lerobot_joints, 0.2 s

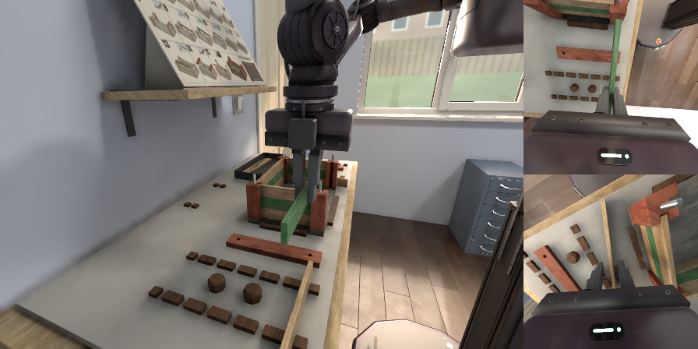R joints 88 17 -125 90 -53 -2 -3, 445 -75 83, 0 1 -100, 23 97 1, 26. L joints 91 85 -112 118 -71 -10 36, 346 376 171, 0 0 -100, -100 -8 0, 7. Torso joints 945. Camera 251 702 323, 43 -83 -34, -89 -45 -3
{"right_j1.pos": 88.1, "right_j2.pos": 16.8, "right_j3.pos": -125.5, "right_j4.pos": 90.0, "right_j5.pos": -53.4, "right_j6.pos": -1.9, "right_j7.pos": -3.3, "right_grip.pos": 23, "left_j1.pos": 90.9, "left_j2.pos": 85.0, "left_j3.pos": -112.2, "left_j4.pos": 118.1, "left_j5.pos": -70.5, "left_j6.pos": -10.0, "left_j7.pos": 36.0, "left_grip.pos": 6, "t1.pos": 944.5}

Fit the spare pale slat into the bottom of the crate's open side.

{"right_j1.pos": 85.2, "right_j2.pos": 17.2, "right_j3.pos": -124.0, "right_j4.pos": 88.7, "right_j5.pos": -54.2, "right_j6.pos": -3.8, "right_j7.pos": -6.0, "right_grip.pos": 23, "left_j1.pos": 91.1, "left_j2.pos": 85.1, "left_j3.pos": -112.0, "left_j4.pos": 118.3, "left_j5.pos": -71.0, "left_j6.pos": -9.9, "left_j7.pos": 36.2, "left_grip.pos": 0, "t1.pos": 942.4}
